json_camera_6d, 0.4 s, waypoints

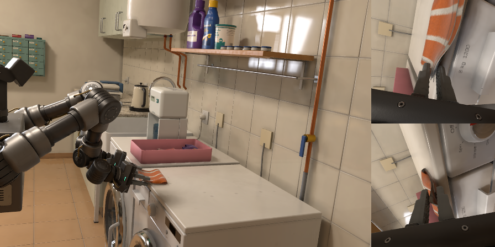R -161 233 1472, 78 26 57, -36 93 7, 14. L -207 206 1594, 92 33 22, -35 93 7, 12. Base. Camera 1375, 8 -98 -18
{"right": {"position": [-0.161, 0.233, 1.472], "rotation": [0.508, 0.261, -0.821, -0.361, 0.930, 0.073], "gripper": 0.014}, "left": {"position": [-0.207, 0.206, 1.594], "rotation": [0.179, 0.138, -0.974, -0.351, 0.934, 0.068], "gripper": 0.012}, "base": [0.000, 0.000, 0.000]}

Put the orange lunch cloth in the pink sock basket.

{"right": {"position": [-0.162, 0.237, 1.471], "rotation": [0.509, 0.257, -0.822, -0.353, 0.933, 0.073], "gripper": 0.007}, "left": {"position": [-0.209, 0.210, 1.595], "rotation": [0.180, 0.137, -0.974, -0.350, 0.934, 0.067], "gripper": 0.009}, "base": [0.000, 0.000, 0.000]}
